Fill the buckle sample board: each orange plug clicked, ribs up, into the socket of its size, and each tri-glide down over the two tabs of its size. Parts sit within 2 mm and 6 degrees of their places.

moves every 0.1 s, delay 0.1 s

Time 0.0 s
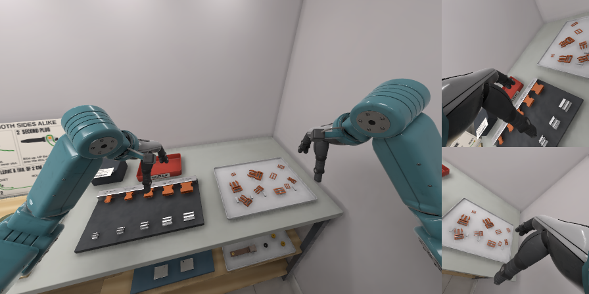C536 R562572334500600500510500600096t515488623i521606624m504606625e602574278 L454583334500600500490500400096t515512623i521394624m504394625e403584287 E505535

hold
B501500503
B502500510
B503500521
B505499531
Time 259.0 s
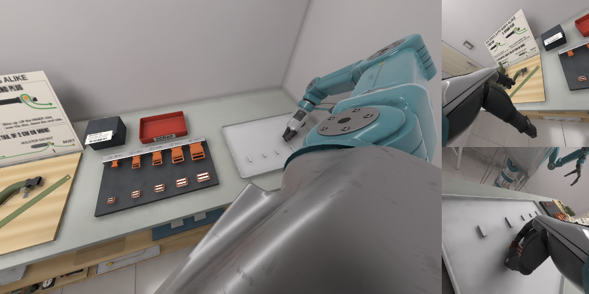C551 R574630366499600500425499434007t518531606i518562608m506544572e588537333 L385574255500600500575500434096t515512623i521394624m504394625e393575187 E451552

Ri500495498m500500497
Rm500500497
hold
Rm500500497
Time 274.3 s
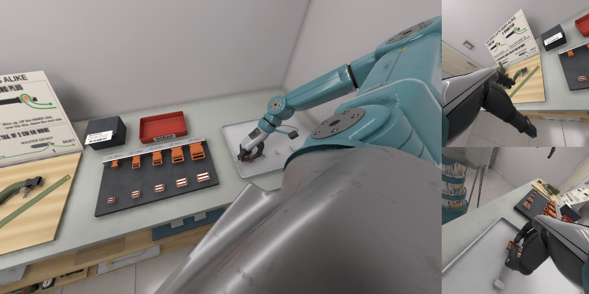C551 R526628336505599485405500469007t517531606i518561608m507544565e590530331 L385574255500600500575500434096t515512623i521394624m504394625e393575187 E451552

Rt500497500i500503499
Rt500496500i499506500m500499503
Rm500499507
Rm500498508
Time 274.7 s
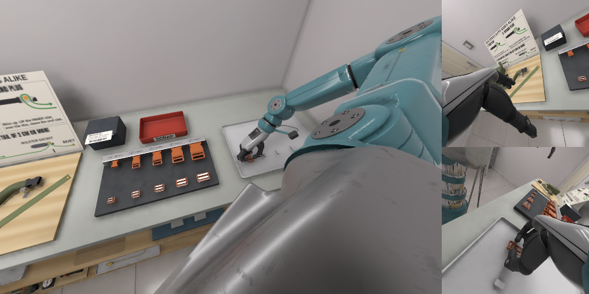C551 R526628336505599485405500469012t517528606i518565607m507544565e590530331 L385574255500600500575500434096t515512623i521394624m504394625e393575187 E451552

Rm500500506
Rm500500504
Rm500500503
hold
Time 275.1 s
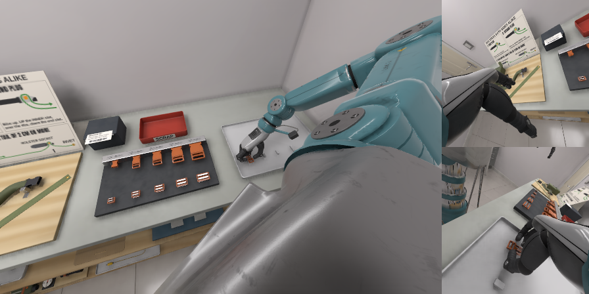C551 R526628336505599485405500469014t517526606i517568607m507543574e590530331 L385574255500600500575500434096t515512623i521394624m504394625e393575187 E451552

hold
R500500500500500501500
R500501499501500502500
R501501499503500502500
R500501499504499502500
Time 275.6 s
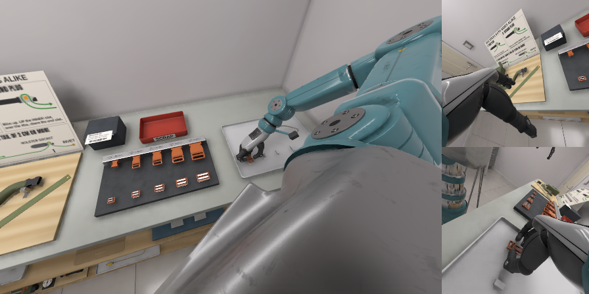C551 R526628336503599486405498469014t517526606i517568607m507543574e590530330 L385574255500600500575500434096t515512623i521394624m504394625e393575187 E451552

R500502499505499503500
R501503499506500504500
R501502500506500504500
R501502500505500503500
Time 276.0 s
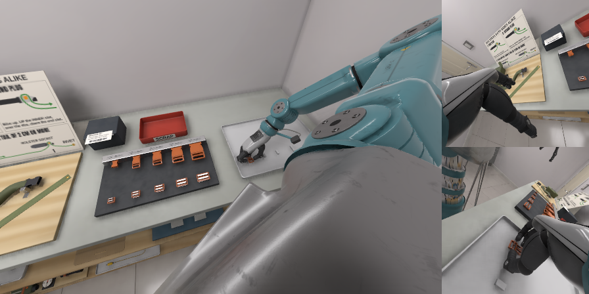C551 R526629336498600494405496468014t517526606i517568607m507543574e591528329 L385574255500600500575500434096t515512623i521394624m504394625e393575187 E451552

R501502499503500502500
R500501499502500502500
hold
hold
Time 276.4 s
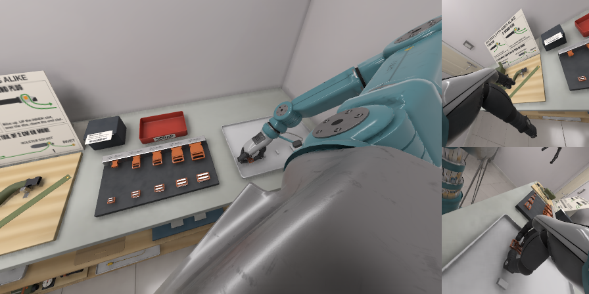C551 R526629336495600498406495468014t517526606i517568607m507543574e592528328 L385574255500600500575500434096t515512623i521394624m504394625e393575187 E451552

hold
R501500499
hold
R500501499
hold
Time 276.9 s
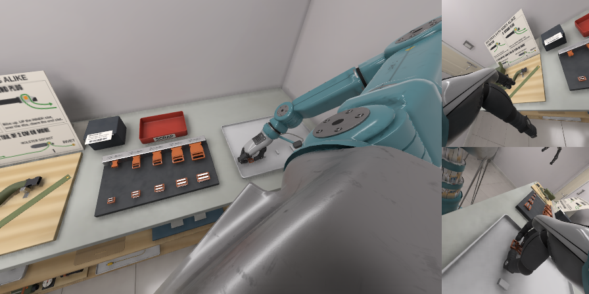C551 R527629336495600498406495468014t517526606i517568607m507543574e592528328 L385574255500600500575500434096t515512623i521394624m504394625e393575187 E451552

R500500500
hold
Rt500502500i500498500
Rt500505500i500496500
Ri500496500
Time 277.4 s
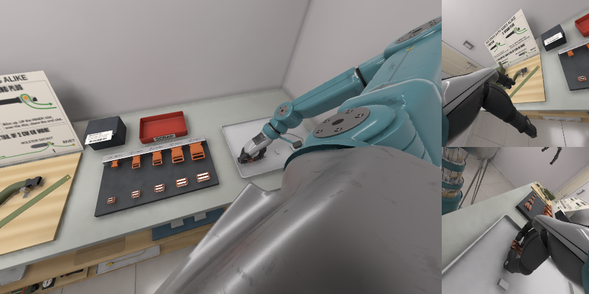C551 R527630335495600498406495468012t517528606i517566607m507543574e592528328 L385574255500600500575500434096t515512623i521394624m504394625e393575187 E451552

Ri500496500
Ri500495500
Rt500497500i500499500
Rt500499499i500499499m500500499
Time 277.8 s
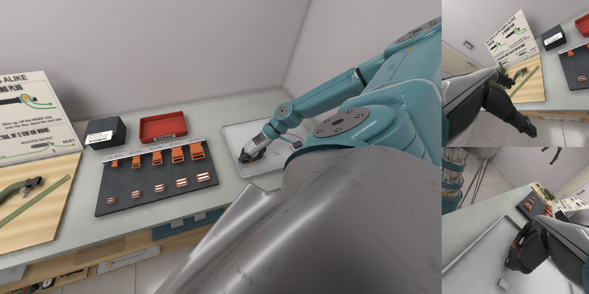C551 R527630335495600498406495468008t517530606i518562608m507543574e592528328 L385574255500600500575500434096t515512623i521394624m504394625e393575187 E451552

Rt501503498i501497498m500500497
hold
Rt501504499i501496499m500500497
Rt500504499i500495498m500500497
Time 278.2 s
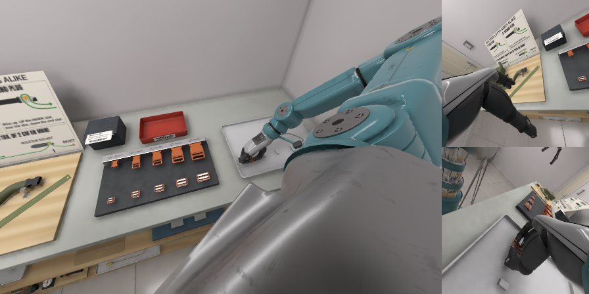C551 R527630335495600498406495468006t518531605i518562607m507543571e592528328 L385574255500600500575500434096t515512623i521394624m504394625e393575187 E451552

Rm500500497
Ri501495498m500500497
Rm500500497
R500498500
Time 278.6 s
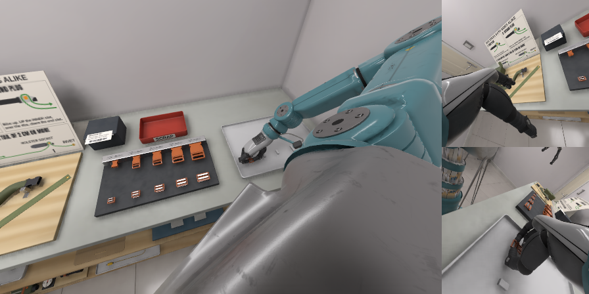C551 R527630335495600498406495468006t518532606i518562607m507543567e592528328 L385574255500600500575500434096t515512623i521394624m504394625e393575187 E451552

R500495500m500500497
R500492500
R500491500
R500490500m500501498
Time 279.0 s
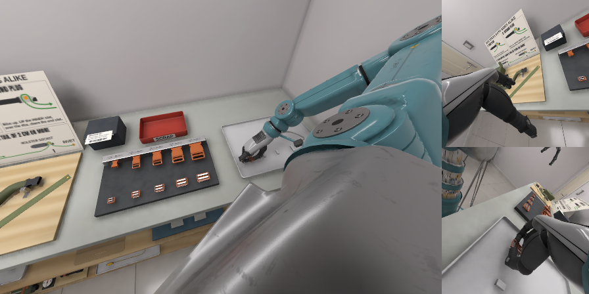C551 R527627336495600498405495468006t518532606i518562607m507543565e593526327 L385574255500600500575500434096t515512623i521394624m504394625e393575187 E451552

R500489500
R500490500
R500492500
R500495500
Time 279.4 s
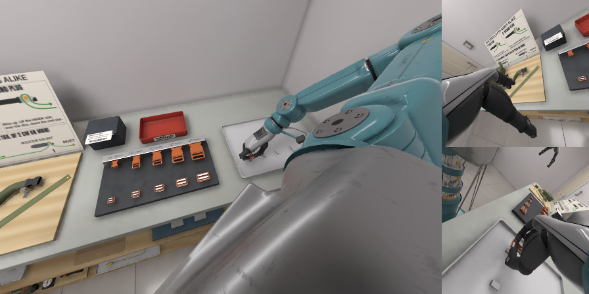C551 R527622335495600498406495468006t518532606i518562607m507544563e593523326 L385574255500600500575500434096t515512623i521394624m504394625e393575187 E451552

hold
hold
hold
R494497499
R487494499
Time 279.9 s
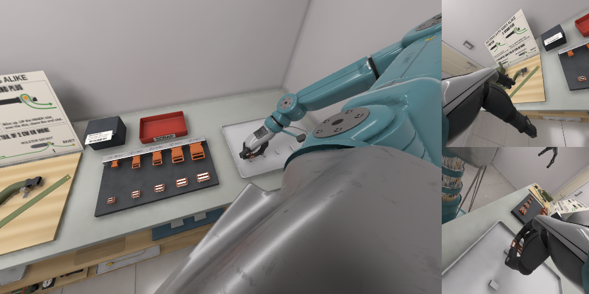C551 R526622336495600498406495468006t518532606i518562607m507544563e593523326 L385574255500600500575500434096t515512623i521394624m504394625e393575187 E451552

R478492498
R472490496
R466491495
R462494494
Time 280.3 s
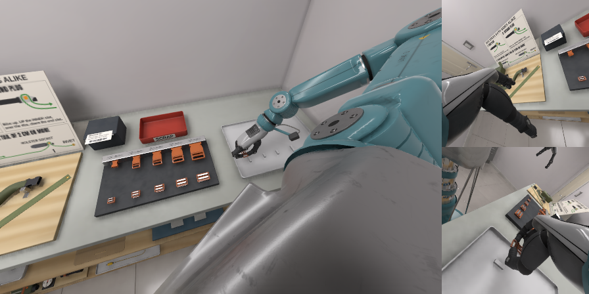C551 R516618334495600498406495468006t518532606i518562607m507544563e590525330 L385574255500600500575500434096t515512623i521394624m504394625e393575187 E451552

R460498493501501500500
R459500491501502500500
R458500490501502501500
R457500490501502501500
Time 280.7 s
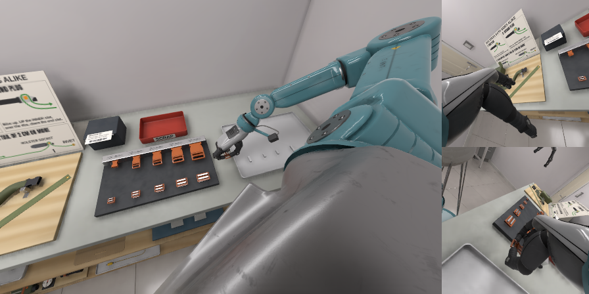C551 R499617331496600499405496469006t518532606i518562607m507544563e584537336 L385574255500600500575500434096t515512623i521394624m504394625e393575187 E451552

R457499491501502500500e478542511
R458498491501502500500
R459497490501502501500
R461498490501502501500
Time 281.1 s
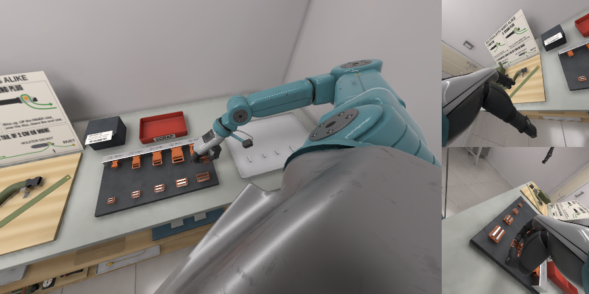C551 R480617327495600500404496471006t518532606i518562607m507544563e573555340 L385574255500600500575500434096t515512623i521394624m504394625e393575187 E451552

R462499490501502500500
R461500490502502500500
R459500490
R457499490501501501500
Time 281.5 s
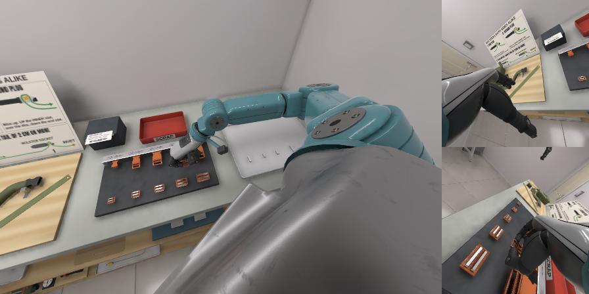C551 R463617323495600502404496474006t518532606i518562607m507544563e556569341 L385574255500600500575500434096t515512623i521394624m504394625e393575187 E451552

R458499491
R459499492
R459498492
R458498492
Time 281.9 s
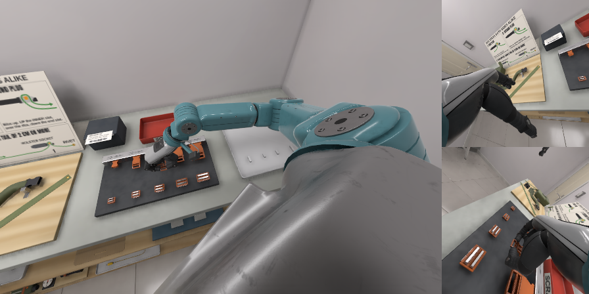C551 R445616319495600503404496474006t518532606i518562607m507544563e538576340 L385574255500600500575500434096t515512623i521394624m504394625e393575187 E451552

R457499492
R456500491
R456501491
R457501492
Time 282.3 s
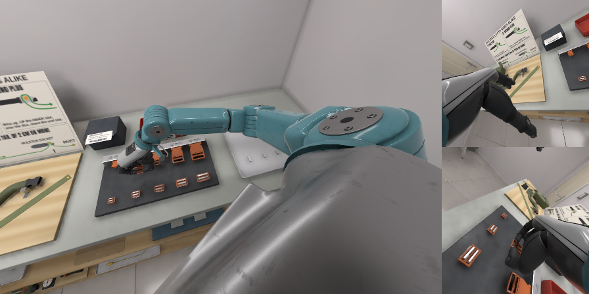C551 R426616315495600503404496474006t518532606i518562607m507544563e518578336 L385574255500600500575500434096t515512623i521394624m504394625e393575187 E451552

R460503495
R464506499
R469512503
R475518506
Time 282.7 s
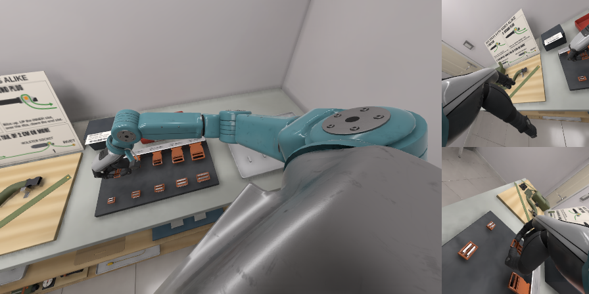C551 R409618314495600503404496474006t518532606i518562607m507544563e504577329 L385574255500600500575500434096t515512623i521394624m504394625e393575187 E451552

R485517509
R494513510
R499507507
hold
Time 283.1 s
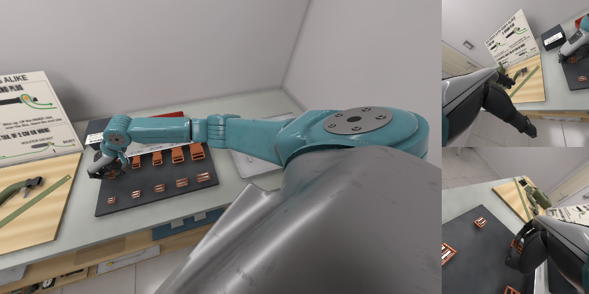C551 R404624317495600503404496474006t518532606i518562607m507544563e500578327 L385574255500600500575500434096t515512623i521394624m504394625e393575187 E451552

R500500501
hold
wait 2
R500501501501500501500
R500502502
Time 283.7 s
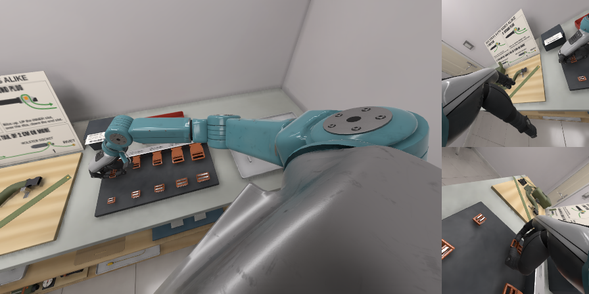C551 R403625318494600504404495474006t518532606i518562607m507544563e500578327 L385574255500600500575500434096t515512623i521394624m504394625e393575187 E451552

R499502502501500502500
R499502502501499502500
hold
hold
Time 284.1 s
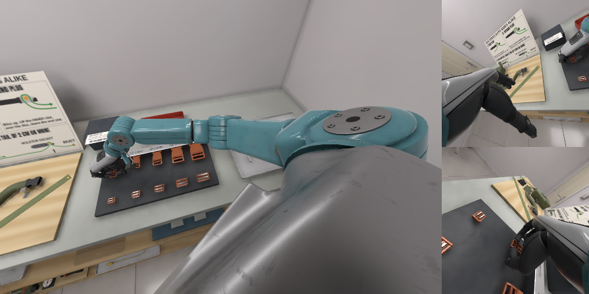C551 R403626318492600505404493473006t518532606i518562607m507544563e501578327 L385574255500600500575500434096t515512623i521394624m504394625e393575187 E451552

hold
hold
R501499501
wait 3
R500500499
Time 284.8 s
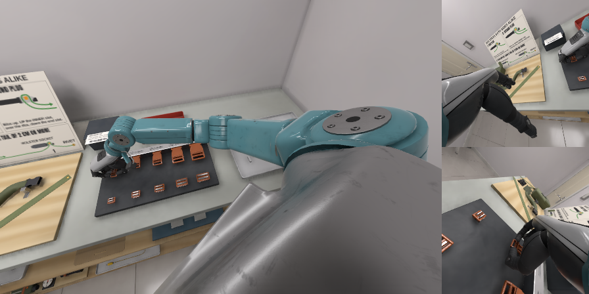C551 R403625319492600505404493473006t518532606i518562607m507544563e501578327 L385574255500600500575500434096t515512623i521394624m504394625e393575187 E451552

R500499498
R500499499
hold
hold
hold
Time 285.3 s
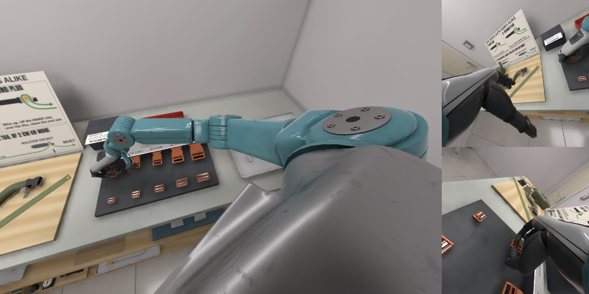C551 R403625318492600505404493473006t518532606i518562607m507544563e501578327 L385574255500600500575500434096t515512623i521394624m504394625e393575187 E451552

hold
R500500501
R499500502
R499500502
R500500501
R500501501
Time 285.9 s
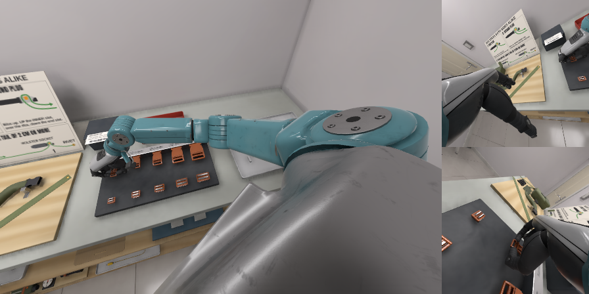C551 R403625319492600505404493473006t518532606i518562607m507544563e501578327 L385574255500600500575500434096t515512623i521394624m504394625e393575187 E451552

R500501502
hold
hold
hold
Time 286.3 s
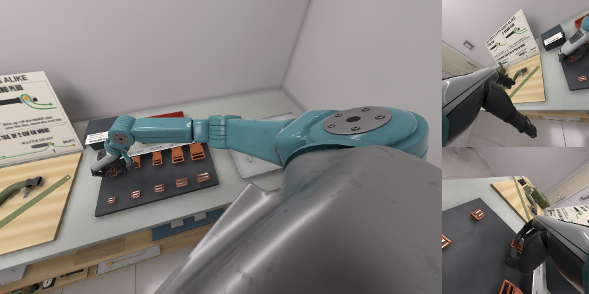C551 R403625319492600505404493473006t518532606i518562607m507544563e501578327 L385574255500600500575500434096t515512623i521394624m504394625e393575187 E451552

R500500501
R499500502
R499500502
R499500502
R500500502
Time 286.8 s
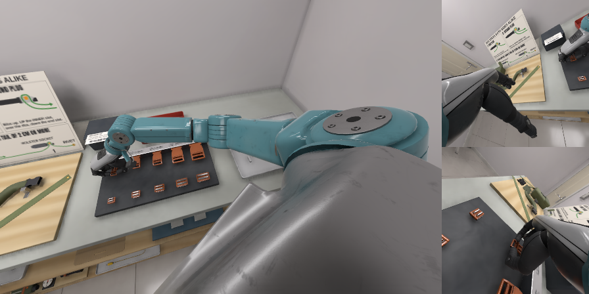C551 R403625320492600505404494473006t518532606i518562607m507544563e501578327 L385574255500600500575500434096t515512623i521394624m504394625e393575187 E451552

R500500502
R500500503
R500500503
hold
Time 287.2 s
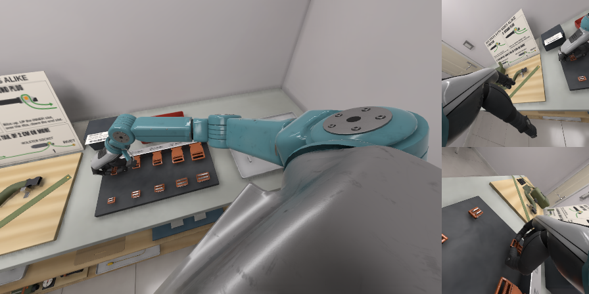C551 R403625321492600505404493473006t518532606i518562607m507544563e501577327 L385574255500600500575500434096t515512623i521394624m504394625e393575187 E451552

R500500502
hold
hold
hold
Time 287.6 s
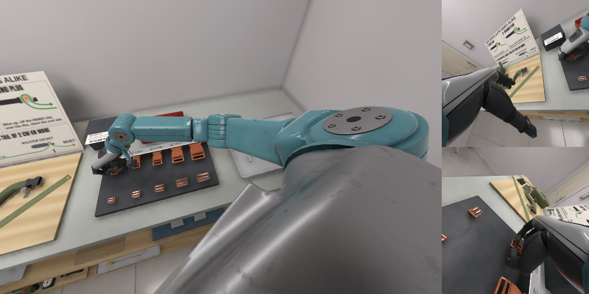C551 R403625321492600505404493473006t518532606i518562607m507544563e501577327 L385574255500600500575500434096t515512623i521394624m504394625e393575187 E451552

Rt499504498i500494498m500501500
Rt500506497i501492497
R499500502
R499500503t500507497i502491496
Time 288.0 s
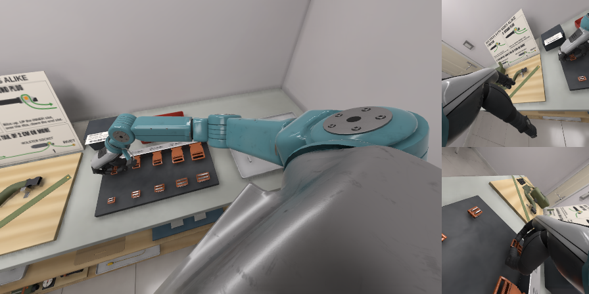C551 R403625322492600505404494473006t518532606i518561608m507545563e500577327 L385574255500600500575500434096t515512623i521394624m504394625e393575187 E451552

R499501503
R498501504
R498500504
R498500504
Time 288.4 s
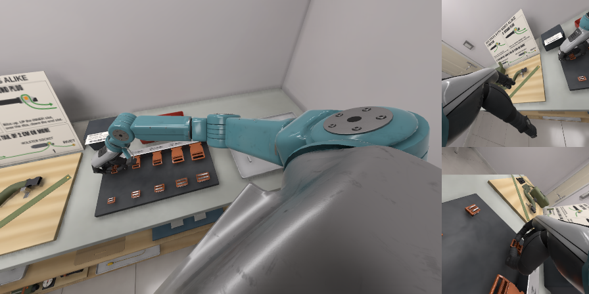C551 R402625323492600505404494473006t518532606i519561608m507545563e500577327 L385574255500600500575500434096t515512623i521394624m504394625e393575187 E451552

R498500504
R498500504
hold
R499500503
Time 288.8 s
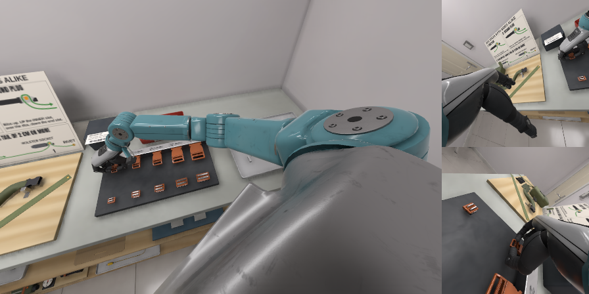C551 R402625324492600505404494473006t518532606i519561607m507545563e499577327 L385574255500600500575500434096t515512623i521394624m504394625e393575187 E451552

hold
hold
hold
R499499503
R499499504
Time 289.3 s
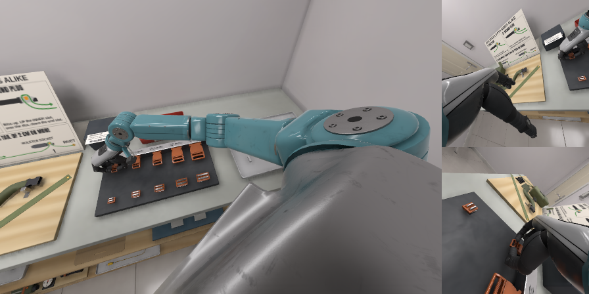C551 R402625324492600505404494473006t518532606i519561608m507545563e499576327 L385574255500600500575500434096t515512623i521394624m504394625e393575187 E451552

R499500504
R500500503
R500500504
R499501505
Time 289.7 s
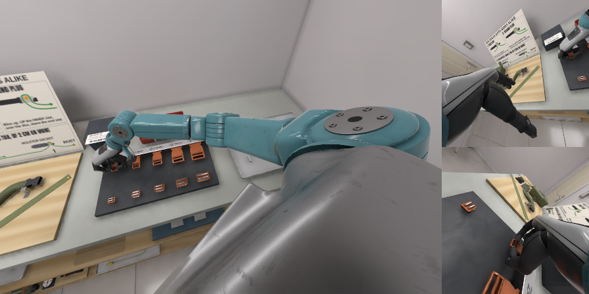C551 R401625325492600505404493473006t518532606i519561607m507545563e499576327 L385574255500600500575500434096t515512623i521394624m504394625e393575187 E451552

hold
hold
hold
R500500502
R501500500i501492497e502499504
